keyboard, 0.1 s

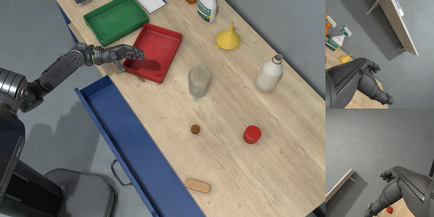R -84 815 50, 38 -11 92, 92 0 -38, 81, tips 13 -10 103, 18 89 104, 3 89 105, -11 90 102, -24 88 86. L -130 921 611, 71 -9 -69, -70 0 -72, 71, tips 13 1 105, 18 -81 106, 3 -84 105, -10 -82 102, -23 -82 89. Camera 2159, -3 90 43, 100 3 0

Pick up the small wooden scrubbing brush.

L> d13 f13 s15 i1 q1 j2
